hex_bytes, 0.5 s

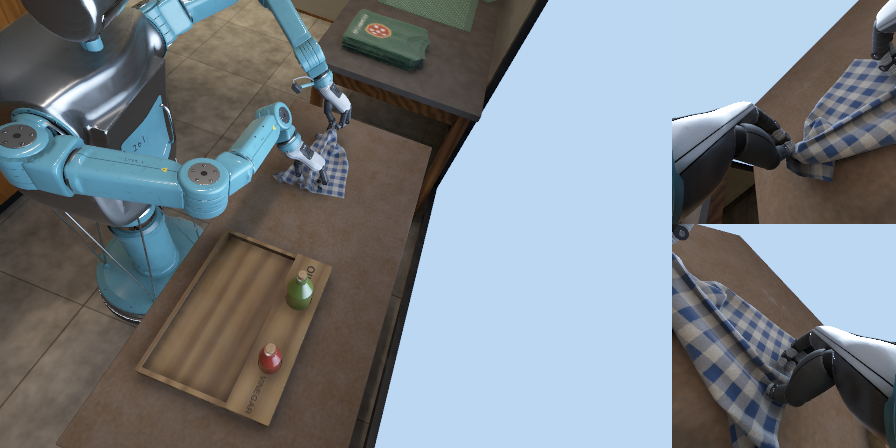R 47 812 706, 1 100 0, 95 -1 -30, 31, tips 15 25 124, 21 69 125, 4 72 125. L 113 769 899, 1 100 0, -95 1 31, 0, tips 14 -51 120, 21 -50 123, 4 -53 123. Base. Camera 827, 13 82 56, 99 -15 0

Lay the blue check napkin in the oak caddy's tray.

800800800800800800D847FC8137FF8007D67F88017C77F8800800800800800800FFF800800800800800800800800800800800800
